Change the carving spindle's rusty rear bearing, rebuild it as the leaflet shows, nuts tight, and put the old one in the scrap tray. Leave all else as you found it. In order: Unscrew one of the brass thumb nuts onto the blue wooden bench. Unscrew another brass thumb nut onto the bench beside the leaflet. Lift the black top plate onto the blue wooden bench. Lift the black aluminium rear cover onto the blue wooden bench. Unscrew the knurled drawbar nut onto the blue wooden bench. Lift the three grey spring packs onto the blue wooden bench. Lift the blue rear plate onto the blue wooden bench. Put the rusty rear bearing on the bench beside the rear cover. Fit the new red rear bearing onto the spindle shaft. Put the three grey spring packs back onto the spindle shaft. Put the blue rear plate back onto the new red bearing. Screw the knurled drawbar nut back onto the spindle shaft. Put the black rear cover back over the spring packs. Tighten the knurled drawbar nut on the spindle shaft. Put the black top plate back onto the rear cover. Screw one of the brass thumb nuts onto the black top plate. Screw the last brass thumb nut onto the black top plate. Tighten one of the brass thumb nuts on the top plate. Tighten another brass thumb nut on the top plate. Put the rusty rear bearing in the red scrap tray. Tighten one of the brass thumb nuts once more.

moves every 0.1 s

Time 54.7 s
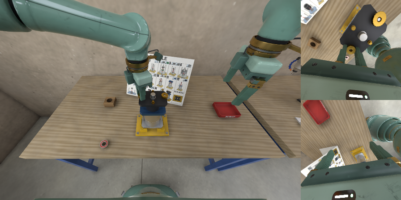C547 R571559315500600500474500403110e625518270 L492574323500600500552500415025e427500297 E500548

L502498499500445500500e509484492
L502498500500445500500e505492496
L501498500500444500500e502498499
L501498500500444500500e501500500
L501498500500445500500e500500500
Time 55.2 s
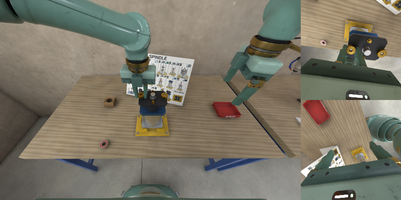C548 R571559315500600500474500403110e625518270 L492573323500600500600500502025e429495295 E500548

L501498500500444500500e500500500
L501498500500444500500e500501501
L501498500500448500500e502498499
L501498500500468500500
L500498500500488500500
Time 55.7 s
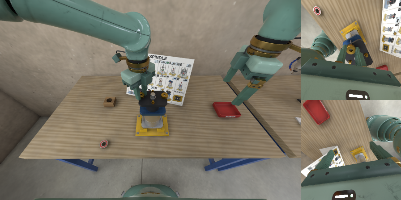C548 R571559315500600500474500403110e625518270 L492573323500600500567500574025e430495294 E500548

hold
hold
L500498500500501500512
L500498500500505500500
L500500499500524500500
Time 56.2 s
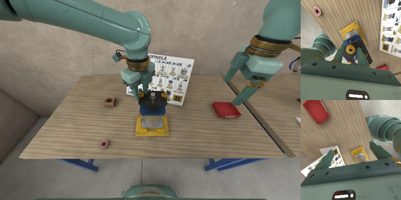C547 R571559315500600500474500403110e625518270 L492573323500600500572500569037e429494294 E500548

L500501499500544500500
L500500499500553500500
L500500500500556500500
L500500500500556500500
L499500499500556500500
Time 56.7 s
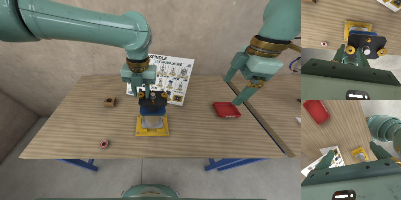C548 R571559315500600500474500403110e625518270 L492573323500600500597500476037e424506300 E500548

L499500499500555500500
L500500499500555500500
L500500500500556500500
L500500500500556500500
L500500499500555500500
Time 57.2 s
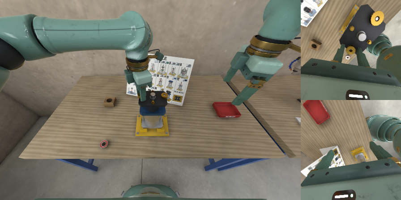C548 R571559315500600500474500403110e625518270 L492573323500600500528500404037e422518303 E500548

L500500499500556500500
L500500499501555500500
L500500500501555500500
L500500500500555500500e503524504
L500500499500555500500
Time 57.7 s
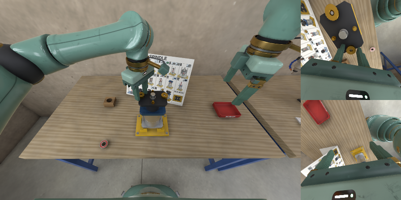C548 R571559315500600500474500403110e625518270 L492573323500600500432500427037e422529306 E500548

L500500499500556500500
L500500499500556500500
L500500499500555500500
L500500500501555500500e505513501
L500500500501555500500e502506500
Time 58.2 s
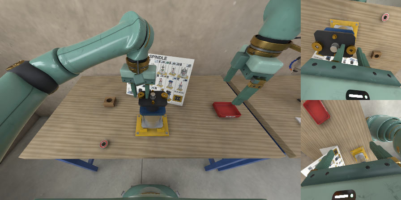C548 R571559315500600500474500403110e625518270 L492573323500600500403500523037e424539306 E500548

L500499499500555500500e501502500
L500499499500555500500e500502500
L500500500500556500500e500501500
L500500500500556500500e500500500
L500499499500555500500e499500500
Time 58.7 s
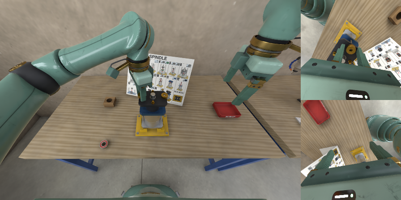C548 R571559315500600500474500403110e625518270 L492573323500600500471500596037e425540307 E500548

L500499499500555500500e500502500
L499499499500552500500
L500500499499533500500
L500500499499512500463
hold
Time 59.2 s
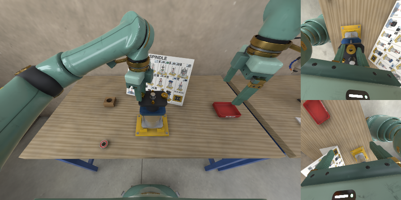C548 R571559315500600500474500403110e625518270 L492573323500600500531500595027e426543307 E500548

L500500500500496500500
L500500500500476500500
L500500500501455500500
L500500499501446500500
L500499499500444500500
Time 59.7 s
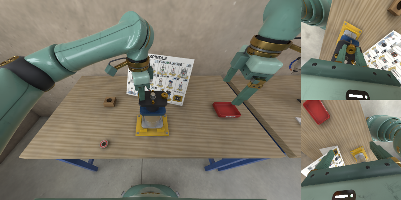C548 R571559315500600500474500403110e625518270 L492573323500600500468500595027e424537306 E500548

L500499499500444500500
L500499499500443500500
L500499499500444500500
L500499499500444501500
L500499499499444500500
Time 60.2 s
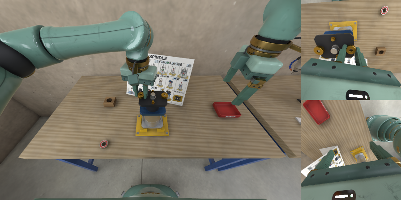C548 R571559315500600500474500403110e625518270 L492573323500600500402500518027e422524305 E500548

L500499499500445500500
L501499498500445501500
L501499498499445500500
L501499498499445500500
L501499499500444500500
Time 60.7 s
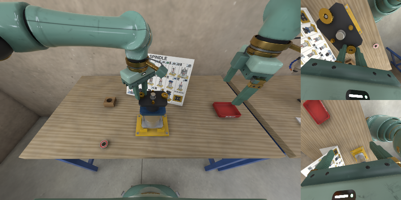C548 R571559315500600500474500403110e625518270 L492573323500600500435500424027e423512302 E500548

L501499499500444500500
L501499499499445500500
L502499499499445500500e509475490
L502499499500445500500
L502499499500445500500
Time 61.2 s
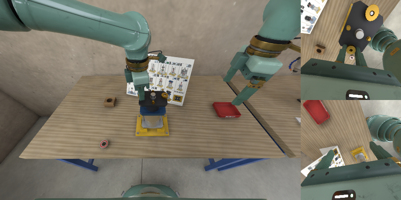C547 R571559315500600500474500403110e625518270 L492573323500600500533500405027e427500297 E500548

L502499499499444500500e509484492
L502499500499444500500e506492496
L501499500500445500500e502498499
L501499500500445500500e500501501
L501499500500444500500e499502501
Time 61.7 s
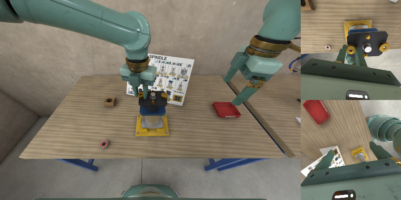C547 R571559315500600500474500403110e625518270 L492573323500600500598500481027e429495295 E500548

L501499500500444500500e500502501
L501499500500444500500e500500500
L501499500500444500500e502498499
L501499500500448500500e501498499
L501499500500468500500
